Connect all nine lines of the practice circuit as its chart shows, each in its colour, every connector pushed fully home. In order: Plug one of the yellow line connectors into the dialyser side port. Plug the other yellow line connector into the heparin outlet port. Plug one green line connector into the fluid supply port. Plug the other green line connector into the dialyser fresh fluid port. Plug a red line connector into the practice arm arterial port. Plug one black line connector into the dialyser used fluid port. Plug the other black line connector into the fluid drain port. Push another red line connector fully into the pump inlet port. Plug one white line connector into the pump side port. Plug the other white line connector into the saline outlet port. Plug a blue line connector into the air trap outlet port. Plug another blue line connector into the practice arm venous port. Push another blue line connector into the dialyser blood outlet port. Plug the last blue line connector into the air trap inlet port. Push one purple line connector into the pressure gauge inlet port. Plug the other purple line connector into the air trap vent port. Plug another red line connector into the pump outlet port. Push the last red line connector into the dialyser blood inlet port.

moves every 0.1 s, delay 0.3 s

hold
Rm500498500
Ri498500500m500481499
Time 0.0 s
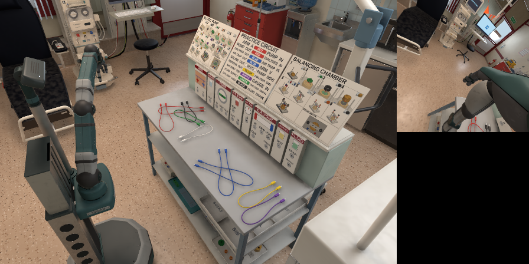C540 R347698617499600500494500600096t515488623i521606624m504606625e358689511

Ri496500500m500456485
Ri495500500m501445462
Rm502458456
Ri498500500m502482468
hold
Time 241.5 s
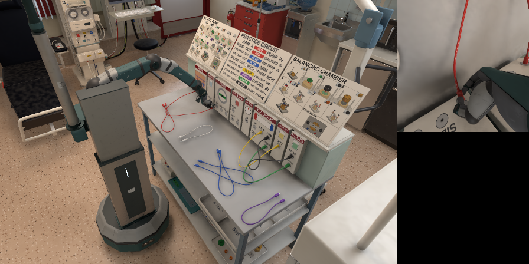C540 R525771636582555483466569564003t518532608i518555610m507546562e433666596

hold
hold
hold
hold
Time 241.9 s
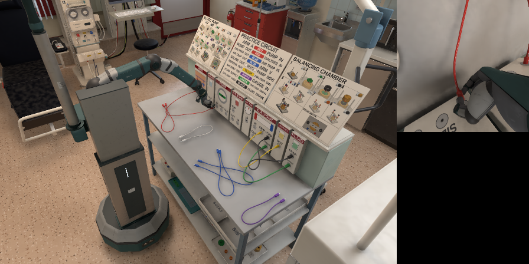C540 R525771636582555483467569564003t518532608i518555610m507546562e433666596

hold
hold
hold
hold
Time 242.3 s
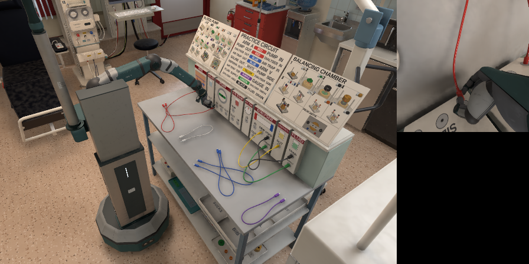C540 R525771636582555483467569564003t518532608i518555610m507546562e433666596

hold
hold
hold
hold
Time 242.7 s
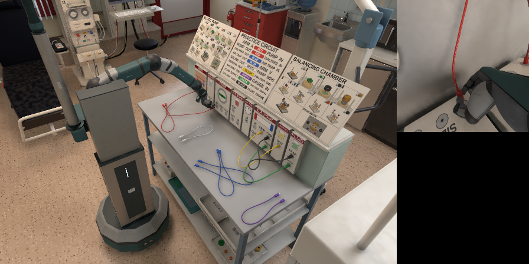C540 R525771636582555483467569564003t518532608i518555610m507546562e433666596

hold
Rt499510493i503487491m500500501
hold
hold
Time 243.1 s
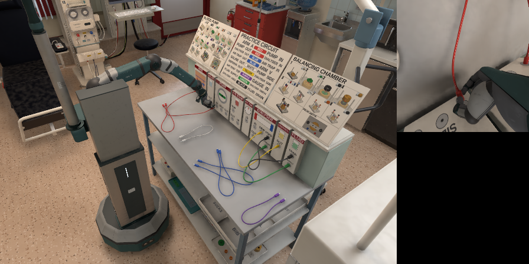C540 R525771636582555483467569564003t519532608i518555610m507546562e433666596

hold
hold
hold
hold
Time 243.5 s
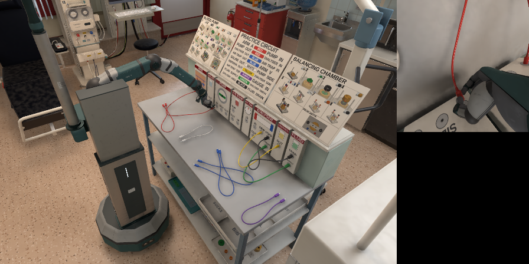C540 R525771636582555483467569564003t518532608i518555610m507546563e433666596

hold
hold
hold
hold
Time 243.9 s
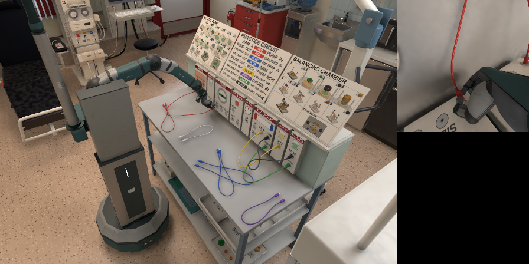C540 R525771636582555483467569564003t518532608i518555610m507546563e433666596

Rt498510494
hold
hold
hold
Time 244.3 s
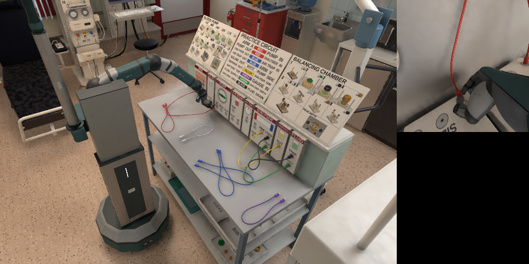C540 R525771636582555483467569564003t518532608i518555610m507546563e433666596

hold
hold
hold
hold
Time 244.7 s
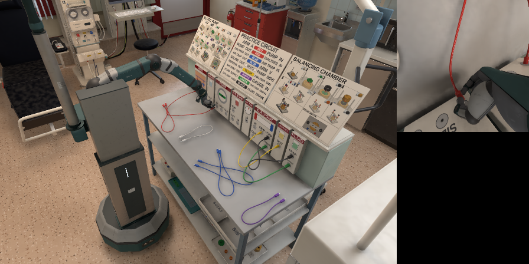C540 R525771636582555483467569564003t517532608i518555610m507546563e433666596

hold
hold
hold
hold
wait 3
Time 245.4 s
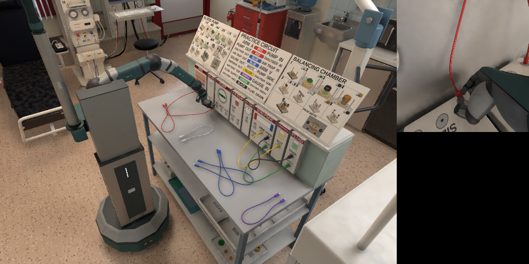C540 R525771636582555483467569564003t517532608i518555610m507546563e433666596

hold
hold
hold
hold
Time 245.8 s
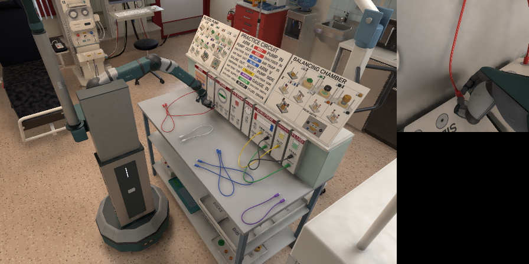C540 R525771636582555483467569564003t517532608i518555610m507546563e433666596

hold
hold
hold
hold
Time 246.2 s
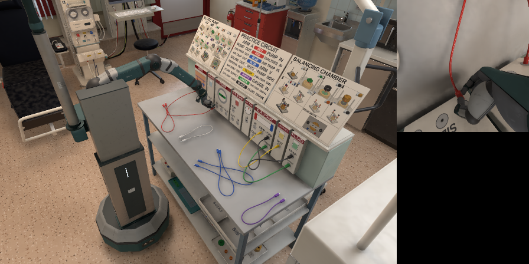C540 R525771636582555483467569564003t517533608i518555610m507546563e433666596

Rt500509495i503486490
hold
hold
hold
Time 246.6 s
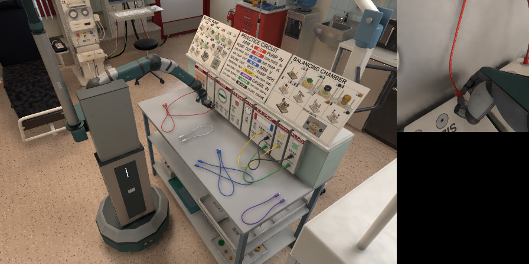C540 R525771636582555483467569564002t517533608i519555610m507546563e433666596

hold
hold
hold
hold
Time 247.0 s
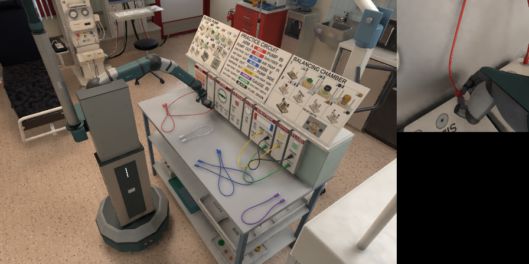C540 R525771636582555483467569564002t517533608i519555610m507546563e433666596

hold
hold
hold
hold
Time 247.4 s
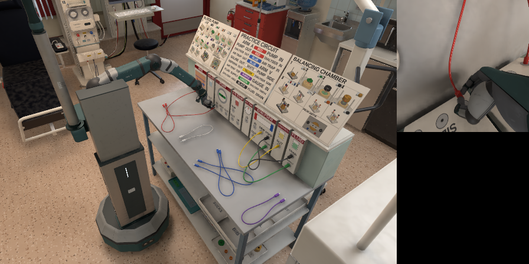C540 R525771636582555483467569564003t517533608i519555610m507546563e433666596

hold
hold
hold
hold
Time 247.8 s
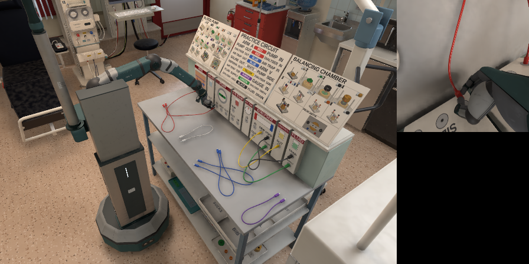C540 R525771636582555483467569564003t516533608i519555610m507546563e433666596

hold
hold
hold
hold
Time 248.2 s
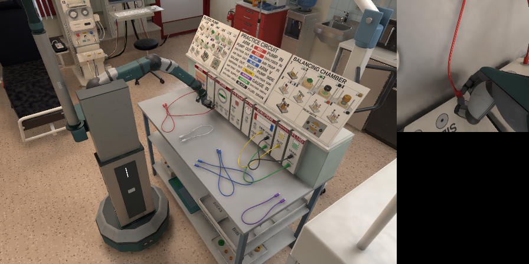C540 R525771636582555483467569564003t516533608i519555610m507546563e433666596

hold
hold
hold
hold
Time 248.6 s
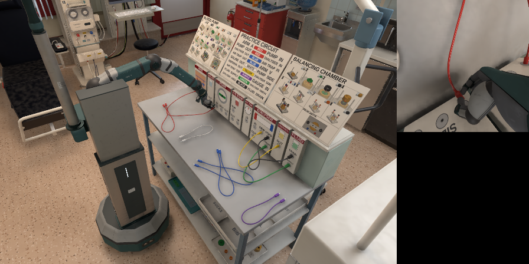C540 R525771636582555483467569564003t516532608i519554610m507546563e433666596

hold
hold
hold
hold
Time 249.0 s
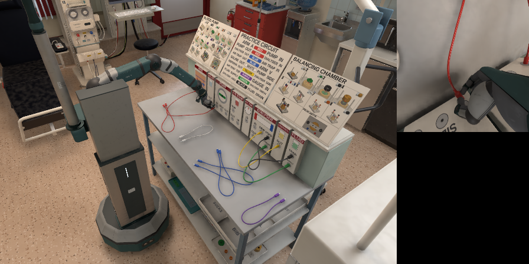C540 R525771636582555483467569564003t516532608i519554610m507546563e433666596

hold
hold
hold
hold
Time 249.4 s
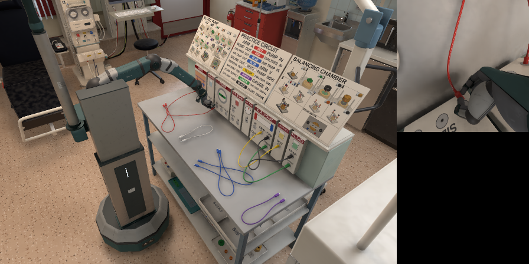C540 R525771636582555483467569564003t516532609i519554610m507546563e433666596

Rt502510494
hold
hold
hold
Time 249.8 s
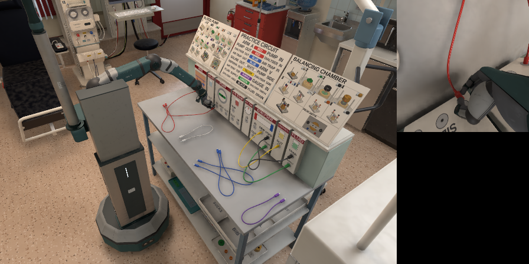C540 R525771636582555483467569564003t516532609i519554609m507546563e433666596

hold
hold
hold
hold
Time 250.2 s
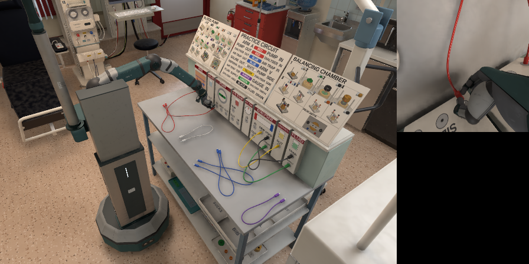C540 R525771636582555483467569564003t517532609i519554609m507546563e433666596

hold
hold
hold
hold
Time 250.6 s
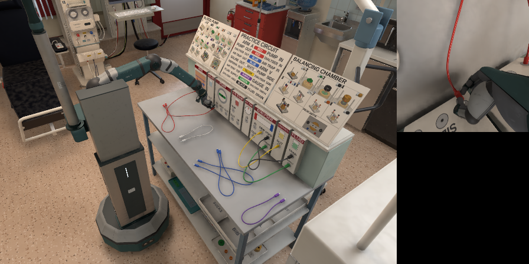C540 R525771636582555483467569564004t518531609i519554609m507546563e433666596

hold
hold
hold
hold
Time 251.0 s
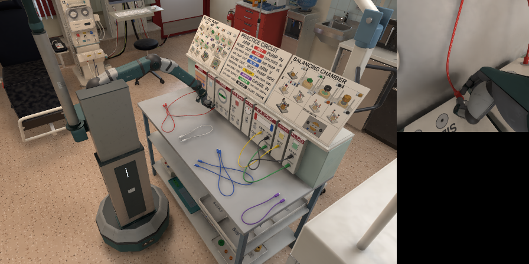C540 R525771636582555483467569564004t518531609i519554609m507546563e433666596

Ri502488492
hold
hold
hold
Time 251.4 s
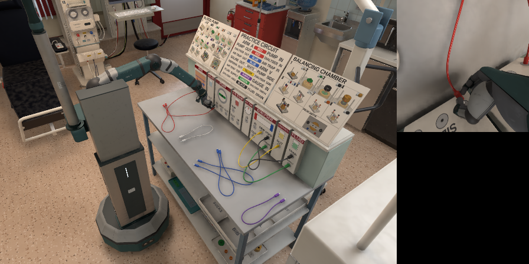C540 R525771636582555483467569564004t518531609i519554609m507546563e433666596

hold
hold
hold
hold
hold
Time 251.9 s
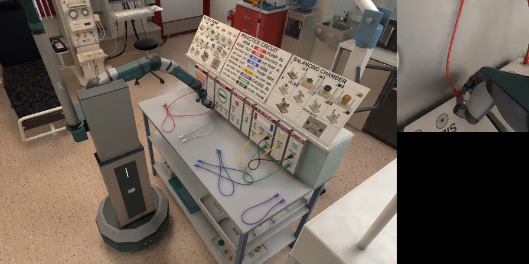C540 R525771636582555483467569564004t518531609i519554609m507546563e433666596

hold
hold
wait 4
Rt500512492i502488493
hold
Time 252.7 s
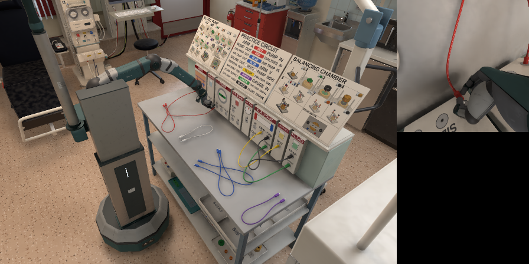C540 R525771636582555483467569564004t518531609i519554608m507546563e433666596

hold
hold
hold
hold
hold
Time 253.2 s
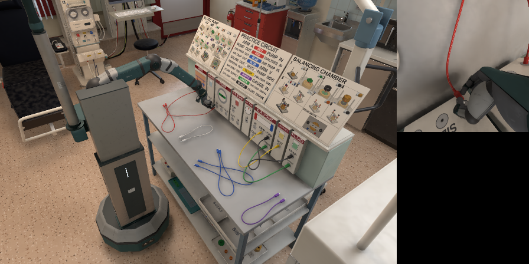C540 R525771636582555483467569564003t518531609i519554609m507546563e433666596

hold
hold
hold
hold
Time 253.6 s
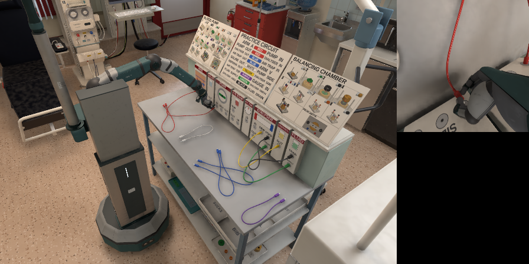C540 R525771636582555483467569564003t518531609i519554609m507546563e433666596

hold
R495497497
R489494493500501500500
R484492488502505501500t500513492
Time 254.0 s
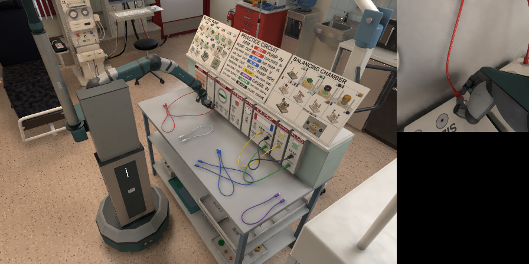C540 R525771636582555483467569564003t518532609i519554609m507546563e433666596

R483493486505509502500
R485496488507512502500t501515491i503486491
R488499490508514502500t502517489i503484489
R490501492509516503500t502519487i504482487
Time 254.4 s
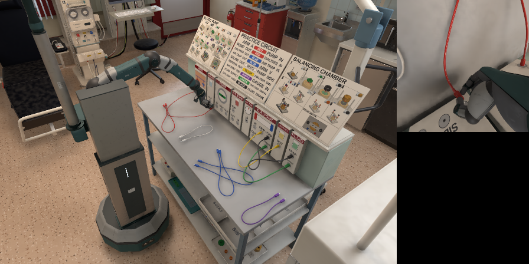C540 R520768632580557480470566569003t517532609i519554609m507546563e432658595

R491501493510516503500t502516491i503487491
R492502494510516503500t502517490i503486490
R502499502498496499500
R506498504493489498500t503517489
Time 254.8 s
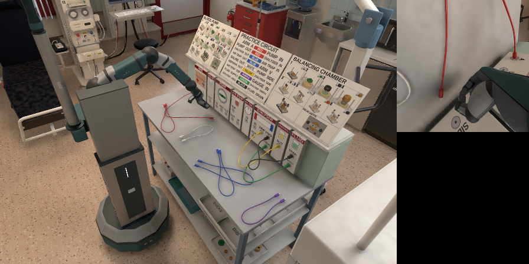C540 R515769628573562472483557580000t518538605i520548606m507546563e430653593

Rt503518488i504486488
R500500500
hold
R500501500501501500500t503516489i503487489
